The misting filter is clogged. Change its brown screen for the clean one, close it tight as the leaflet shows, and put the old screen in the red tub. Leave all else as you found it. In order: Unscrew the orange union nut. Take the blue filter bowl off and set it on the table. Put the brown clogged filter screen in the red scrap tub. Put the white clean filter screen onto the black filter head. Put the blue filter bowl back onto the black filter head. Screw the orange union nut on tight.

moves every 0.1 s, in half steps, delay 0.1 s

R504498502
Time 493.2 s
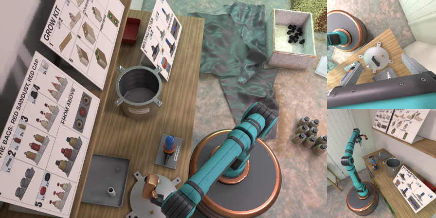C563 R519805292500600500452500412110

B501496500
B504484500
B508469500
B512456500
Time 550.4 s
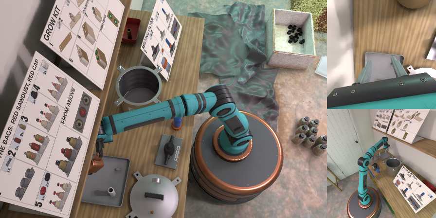C563 R439844376497599513598500520052

R537522328485480495500
R536524332486482496500
R534526340486484496500
R531532363488486497500
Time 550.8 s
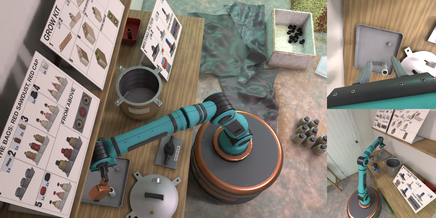C563 R444848348499600506595500530052

R526540393490488498500
R519542434
R510538467
R504526486
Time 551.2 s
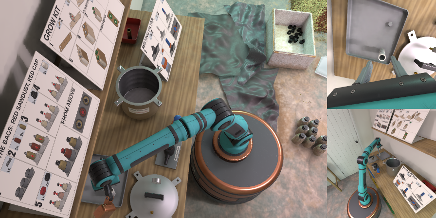C563 R448855331500600501593500536052

R502512496498498499500
hold
hold
hold
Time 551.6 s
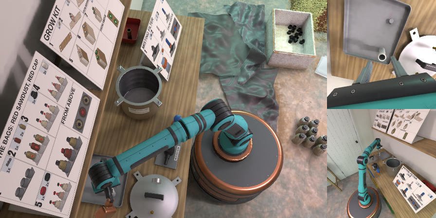C563 R448857330500600500593500537052

hold
hold
R504498502
R505496504
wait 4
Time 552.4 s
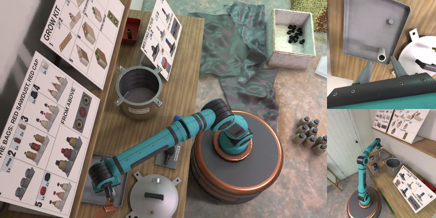C563 R448857331500600500593500537052

R504510502
R504526500
R506554501
R506572501
R504572500
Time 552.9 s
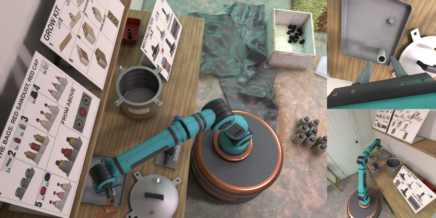C563 R449861331500600500593500537052

R504556500
R504532500
hold
hold
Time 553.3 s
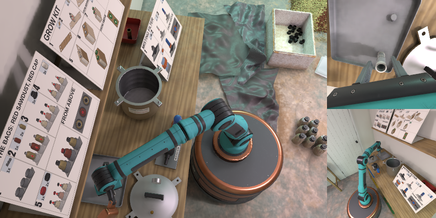C563 R449872330500600500593500537052

R502498501500500500466
hold
hold
hold
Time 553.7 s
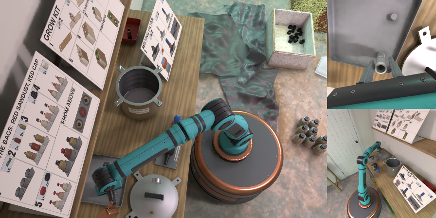C563 R449873331500600500593500537029

hold
hold
R502482501
R502464501
R504428500
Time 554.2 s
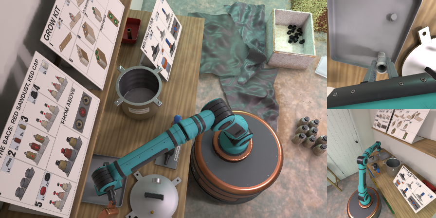C563 R449872330500600500593500537026

R508394501
R521366512499496502500
R540354529500490500500
R570372555500482500500
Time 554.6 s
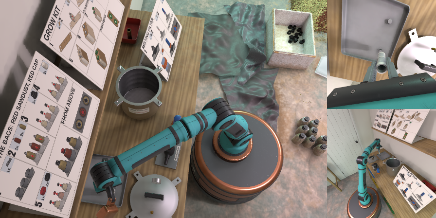C563 R450855331500600500592500538026

R599404577500474500500
R624444595500468500500
R637470605500464500500
R642488609501462498500
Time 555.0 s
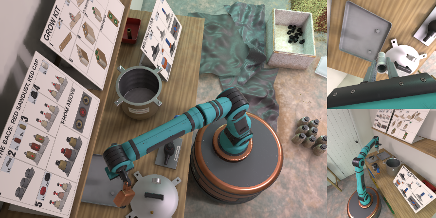C563 R466840344499600500586501552026

R644496610501462498500
R643500612501462498500
R645500613500462500500
R642500614500462500500
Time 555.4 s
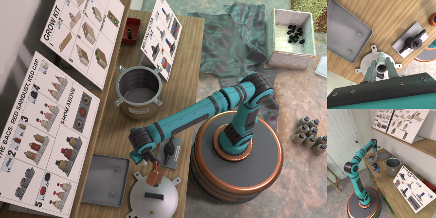C563 R490840362500600500572500569026

R637500610502464501500
R619502597503468499500
R597506576503474499500
R563516550501484498500
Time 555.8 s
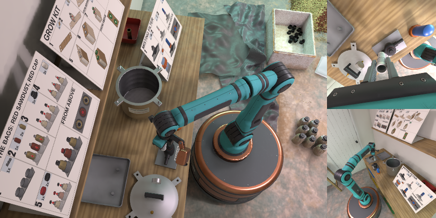C563 R511840379499600500556501583026

R536524527501492498500
R517522512
hold
hold
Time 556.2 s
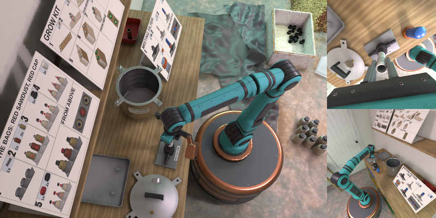C563 R517844384500600500552500585026

hold
hold
R502506501
R499516502
R499524502
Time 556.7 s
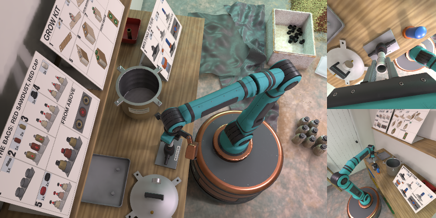C563 R517845384500600500552500585026

R500528500
R502528501
R502524501
R502522501
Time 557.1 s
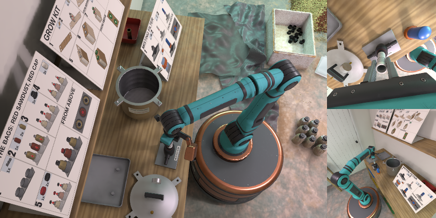C563 R517850384500600500552500585026

R503518499
hold
hold
hold
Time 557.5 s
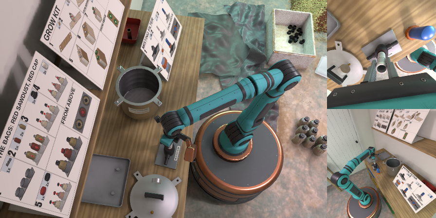C563 R517852384500600500552500585026

R502502501500500500526
hold
hold
hold
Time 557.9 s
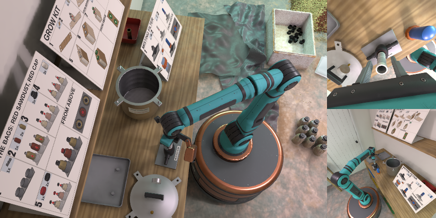C563 R517853384500600501552500585052

R502490501
R502480501
R502458501
R504432502
R506420511502496505514
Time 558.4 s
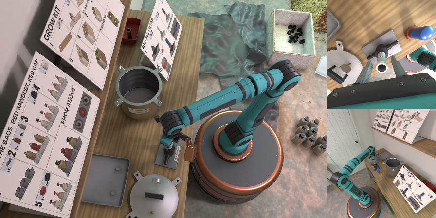C563 R516851384500600500552500585052

R509424528507490514500
R517446556513480525500
R524468583518470539500
R531484608523462552500
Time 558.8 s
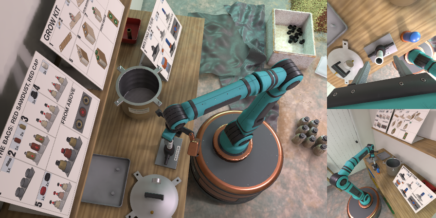C563 R517839388494600503548500588066

R533492627522456563500
R533500631522454564500
R531510621516458562500
R527530597514464552500
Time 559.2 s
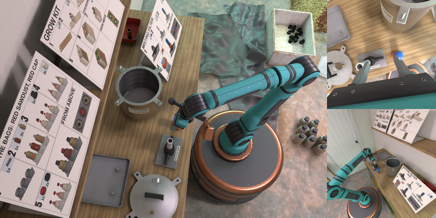C563 R522837407462592509526501597066

R521556566509476539500
R513568541505484524500
R506564520
R503544508
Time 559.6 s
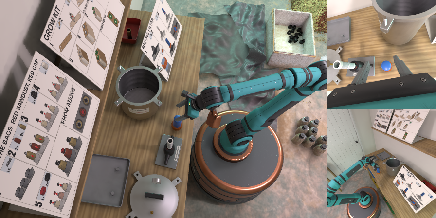C563 R526845420439579505509500600066

R502524501501500503500
hold
hold
hold
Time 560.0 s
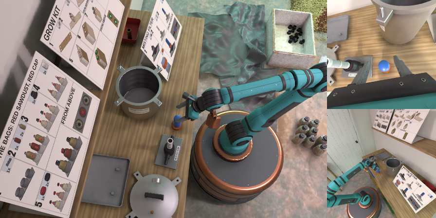C563 R526850421437577505507500600066

hold
hold
R500500500
R499500497
hold
R499500497
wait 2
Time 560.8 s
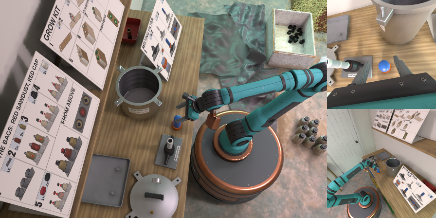C563 R526851421437577505507500600066

R500508500
R501522498
R501546498
R501566498
R501582498
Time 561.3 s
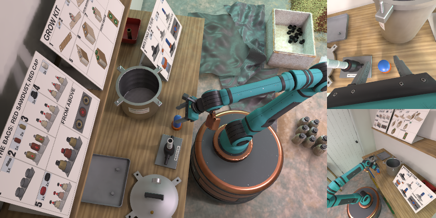C563 R526854421437577505508500600066

R501584498
R501570498
R501550498
R501528498
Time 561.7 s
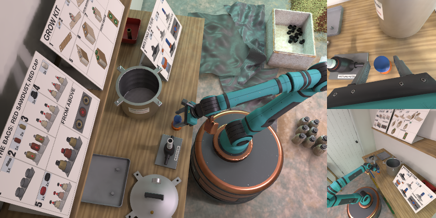C563 R526867421437577505508500600066

hold
hold
R500500500500500500464
hold
